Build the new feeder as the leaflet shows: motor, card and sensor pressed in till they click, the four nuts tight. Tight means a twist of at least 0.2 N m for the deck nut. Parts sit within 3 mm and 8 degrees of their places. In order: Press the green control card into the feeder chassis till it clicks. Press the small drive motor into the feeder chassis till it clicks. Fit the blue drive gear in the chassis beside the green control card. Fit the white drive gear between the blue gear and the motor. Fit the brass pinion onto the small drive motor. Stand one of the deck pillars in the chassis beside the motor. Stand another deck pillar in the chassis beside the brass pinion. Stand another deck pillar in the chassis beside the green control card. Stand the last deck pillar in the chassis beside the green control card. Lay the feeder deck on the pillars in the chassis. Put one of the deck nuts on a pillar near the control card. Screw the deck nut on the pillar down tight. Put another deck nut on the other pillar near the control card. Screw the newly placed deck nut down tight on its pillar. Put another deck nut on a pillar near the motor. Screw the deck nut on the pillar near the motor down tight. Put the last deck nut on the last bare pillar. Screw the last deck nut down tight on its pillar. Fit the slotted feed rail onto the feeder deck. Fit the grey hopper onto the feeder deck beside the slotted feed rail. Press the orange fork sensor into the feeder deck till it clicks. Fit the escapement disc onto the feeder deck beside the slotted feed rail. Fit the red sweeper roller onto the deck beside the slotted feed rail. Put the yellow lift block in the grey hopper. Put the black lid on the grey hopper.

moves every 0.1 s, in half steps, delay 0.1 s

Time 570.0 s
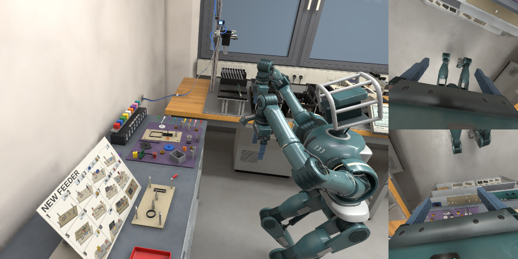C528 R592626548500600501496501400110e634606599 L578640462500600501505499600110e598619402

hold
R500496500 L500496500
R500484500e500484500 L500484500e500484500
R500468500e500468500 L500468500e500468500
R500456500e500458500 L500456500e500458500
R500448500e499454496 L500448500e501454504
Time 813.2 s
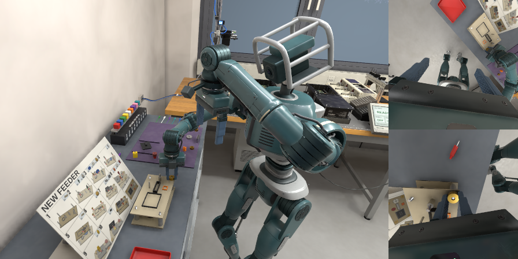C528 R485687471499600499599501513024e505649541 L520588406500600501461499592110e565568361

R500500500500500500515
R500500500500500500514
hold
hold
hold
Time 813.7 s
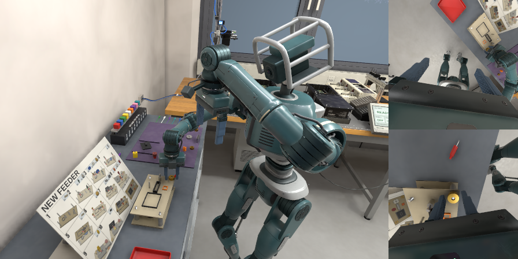C528 R485687471499600499599501513038e505649541 L520588406500600501461499592110e565568361

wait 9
R500500500500486500500
R500500500500462500500
R500500500500444500500
R500500500500438500500
R500500500500438500500
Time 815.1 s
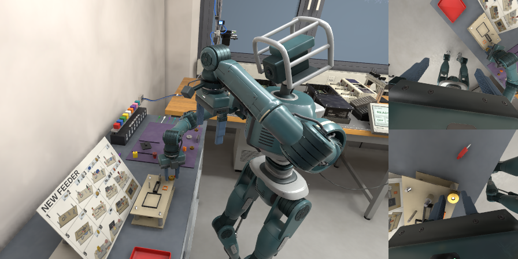C528 R485687471499600499591501542038e504648542 L520588406500600501461499592110e565568361

R500500500500438500500
R500500500500438500500
R500500500500438498500
R500500500500440498500
R500500500500440500500
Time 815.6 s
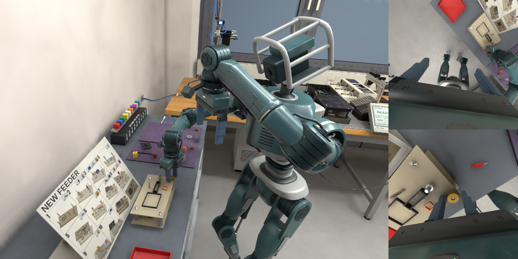C528 R485687470501600499552500585038e501644543 L520588406500600501461499592110e565568361

R500500502500438500500
R500500502500438500500
R500500500500438500500
R500500500500438500500
R500500500500438500500
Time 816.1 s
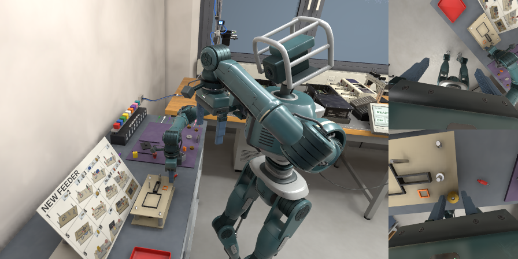C528 R485687470501600500497500600038e499640543 L520588406500600501461499592110e565568361

R500500500500438498500
R500500500500438498500
R500498500500440500500
R500500500500438500500
R500500500500438500500
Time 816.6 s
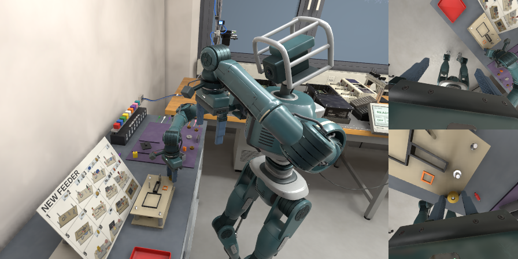C528 R485687470502600501443500582038e498637543 L520588406500600501461499592110e565568361

R500500500500438500500
R500500498498440500500
R498500498498438498500
R498500500500438498500
R500500500500438500500
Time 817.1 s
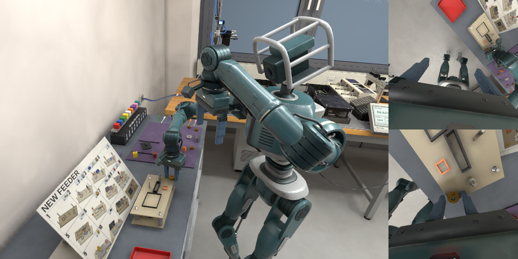C528 R485687470502600501407501537038e496635544 L520588406500600501461499592110e565568361

R500500500500438500500
R500500500500438500500
R500500502500452500500
R500500502500476500500
hold
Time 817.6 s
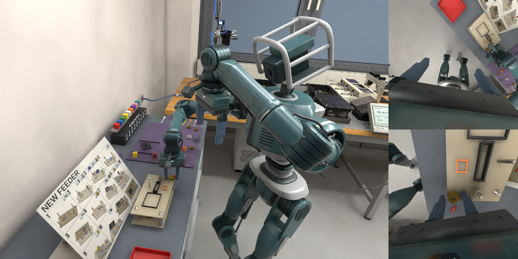C528 R486687470501600502401501488038e496632544 L520588406500600501461499592110e565568361

hold
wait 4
R502500500500500500495
hold
R500500500500500500495
R500500498500500500495
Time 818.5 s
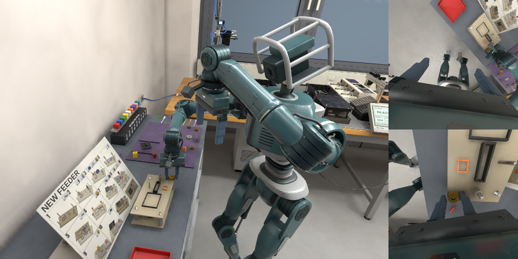C528 R486687470501600502401501487033e496632544 L520588406500600501461499592110e565568361

R500500498500500500495
R500500500500500500495
R500500502500500500495
hold
R500500500500500500495
R500500500500500500504
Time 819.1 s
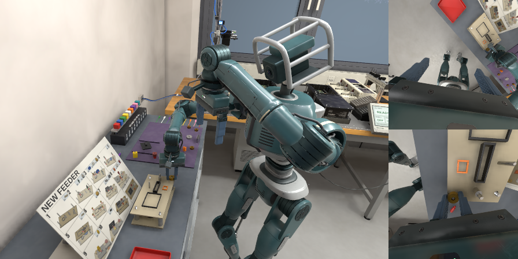C528 R486687470501600502401501487024e495632544 L520588406500600501461499592110e565568361

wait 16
R500500500500518500500
R500500502500550500500
R500500502500572500500
R500500500500578500500
R500500500502578500500
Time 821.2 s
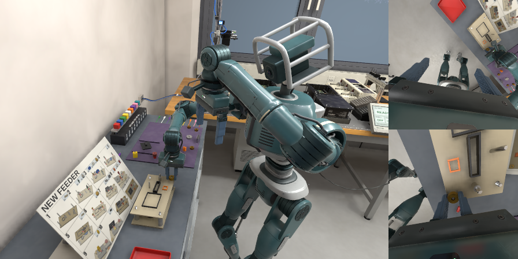C528 R485687469502600501402501519024e496634544 L520589406500600501461499592110e565568361

R500500500502580500500
R500500502500580502500
R500500502500580502500
R500500500500580500500
R500500500500580500500
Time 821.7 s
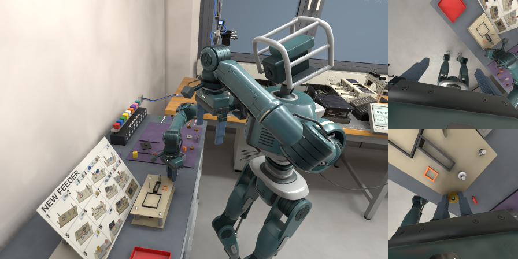C528 R485687470502600500440501580024e498637544 L520588406500600501461499592110e565568361

R500500500500580500500
R500500500500580500500
R500500500500580500500
R500500500500580500500
R500500500500580500500
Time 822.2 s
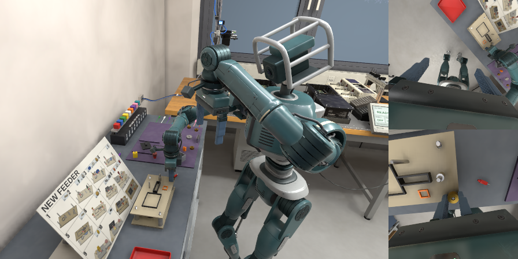C528 R484687470501600499511501599024e500641543 L520588406500600501461499592110e565568361

R500500500502580500500
R500500500502578500500
R500500500500580502500
R500500500500580502500
R500500500500580500500
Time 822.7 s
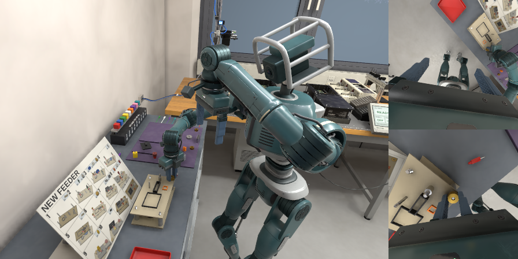C528 R485687471500600499575501566024e502645542 L520588406500600501461499592110e565568361

R500500500500580500500
R500500500500562500500
R500500500500532500500
hold
hold
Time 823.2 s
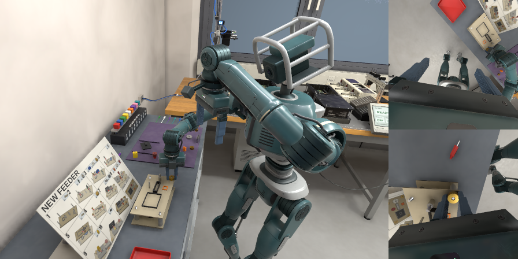C528 R485687471499600499599501513024e505649541 L520588406500600501461499592110e565568361

R500500500500500500515
R500500500500500500514
hold
hold
hold
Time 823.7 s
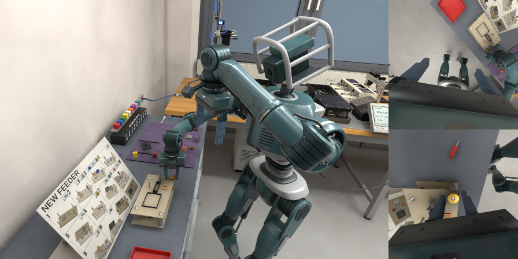C528 R485687471499600499599501513038e505649541 L520588406500600501461499592110e565568361

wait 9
R500500500500486500500
R500500500500462500500
R500500500500444500500
R500500500500438500500
R500500500500438500500
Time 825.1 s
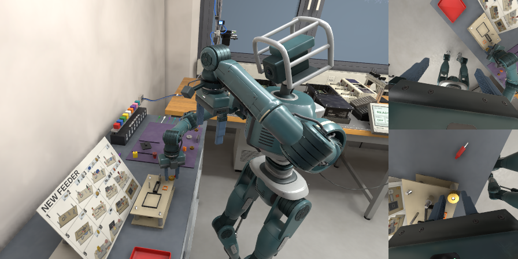C528 R485687471499600499593501537038e504648542 L520588406500600501461499592110e565568361

R500500500500438500500
R500500500500438500500
R500500500500438498500
R500500500500438498500
R500500500500440500500
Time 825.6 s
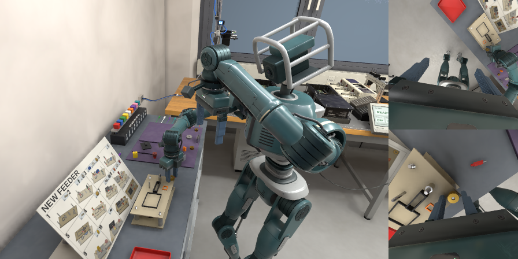C528 R485687471501600499557501582038e501644543 L520588406500600501461499592110e565568361

R500500502500438500500
R500500500500438500500
R500500500500438500500
R500500500500438500500
R500500500500438500500
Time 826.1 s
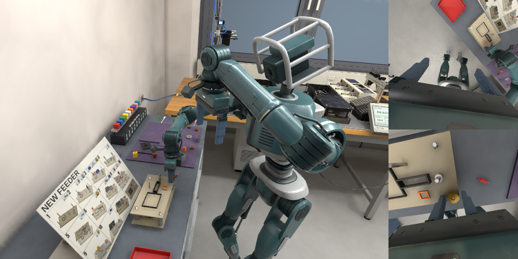C528 R485687470501600499503500600038e499641543 L520588406500600501461499592110e565568361

R500500500500440500500
R500500500500438498500
R500498500500438498500
R500500502500440500500
R500500500498438500500
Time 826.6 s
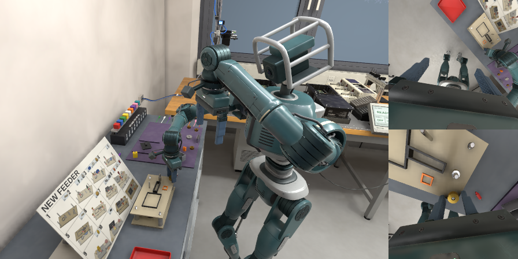C528 R485687470502600500448501585038e498637543 L520588406500600501461499592110e565568361

R500500500500438500500
R500500500500438500500
R500500500500438500500
R500500500500438500500
R500500498500438498500
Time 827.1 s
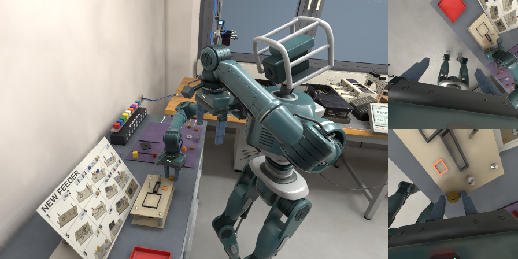C528 R485687470501600501409501542038e497635544 L520588406500600501461499592110e565568361

R500500498500438498500
R498500500500440500500
R500500502500452500500
R500500500500476500500
hold
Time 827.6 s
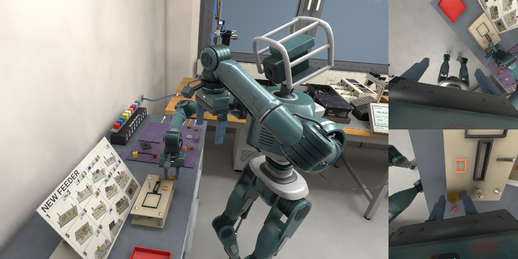C528 R486687470501600502401502490038e495632544 L520588406500600501461499592110e565568361

hold
hold
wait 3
R500500500500500500495
hold
R500500500500500500495
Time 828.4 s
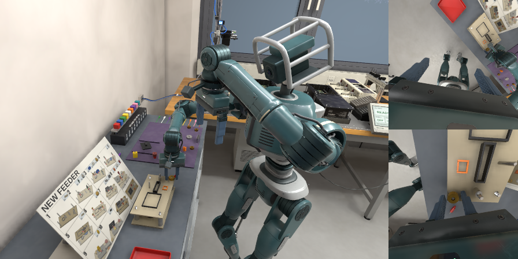C528 R486687470501600502401501487036e495632544 L520588406500600501461499592110e565568361

R500500500500500500495
R500500500500500500495
R500500500500500500495
R500500500500500500495
hold
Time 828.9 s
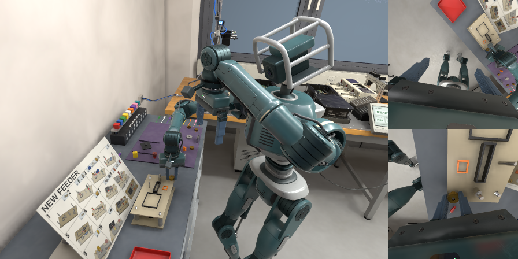C528 R486687470501600502401501487025e495632544 L520588406500600501461499592110e565568361

hold
R500500500500500500495
R500500500500500500504
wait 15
R500500500500518500500
R500500500500550500500
R500500500500572500500
R500500500500580500500
R500500500500580500500
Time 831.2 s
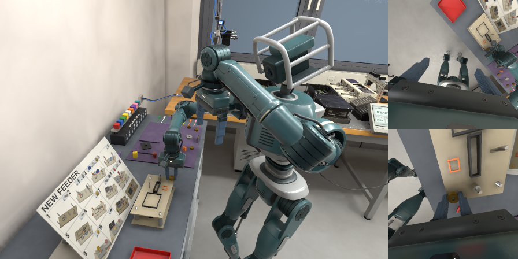C528 R485687470502600502402501519024e496634544 L520588406500600501461499592110e565568361

R500500500500580502500
R500500500500580502500
R500500500500580500500
R500500500500580500500
R500500500500580500500
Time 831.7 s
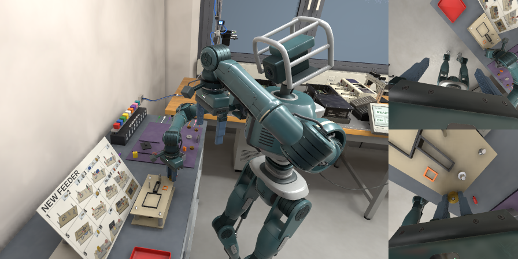C528 R485687470502600500441501581024e498637544 L520588406500600501461499592110e565568361

R500500500500580500500
R500500500500578502500
R500500500500580502500
R500500500500580500500
R500500500500582500500
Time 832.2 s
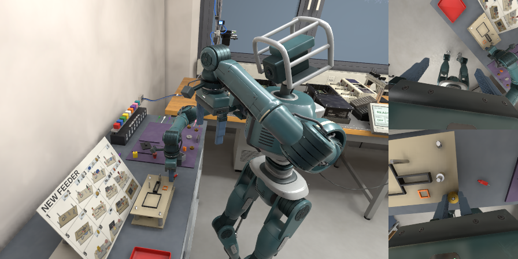C528 R484687470501600499511501599024e500641543 L520588406500600501461499592110e565568361

R500500500500582500500
R500500500500578500500
R500500500500578500500
R500500500500580500504
R500500500502580500500
